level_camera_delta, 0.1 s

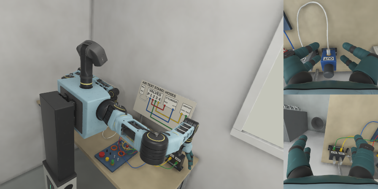R 307 638 671, -1 100 0, -86 -1 50, 112, tips 19 -66 131, 19 66 131, -19 66 131, -19 -66 131. L -138 734 1165, 2 100 2, -71 0 70, 51, tips 19 34 120, 19 -33 119, -19 -33 119, -19 33 119. Base. Camera 856, 6 39 92, 99 -15 0

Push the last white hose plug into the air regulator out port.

R500500500500500500499t500500500i500500500m500500500r500500500 L466455515499509502559t500530512i500468512m500468512r500532512 B500500500
